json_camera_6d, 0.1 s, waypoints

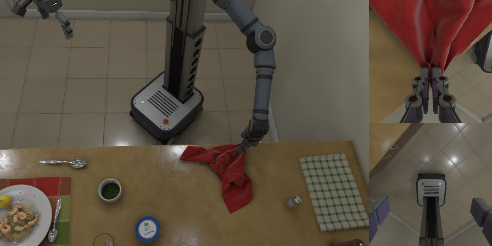R -405 -305 983, -8 45 89, -75 -62 24, 106. L 273 98 1374, -4 38 92, -74 -63 23, 2. Camera 1295, 8 -45 -89
{"right": {"position": [-0.405, -0.305, 0.983], "rotation": [-0.660, 0.644, -0.387, -0.747, -0.620, 0.242], "gripper": 0.106}, "left": {"position": [0.273, 0.098, 1.374], "rotation": [-0.667, 0.679, -0.308, -0.744, -0.628, 0.228], "gripper": 0.002}}

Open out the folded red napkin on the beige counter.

{"right": {"position": [-0.405, -0.304, 0.983], "rotation": [-0.660, 0.643, -0.388, -0.747, -0.619, 0.243], "gripper": 0.106}, "left": {"position": [0.271, 0.098, 1.371], "rotation": [-0.664, 0.683, -0.305, -0.747, -0.625, 0.227], "gripper": 0.004}}
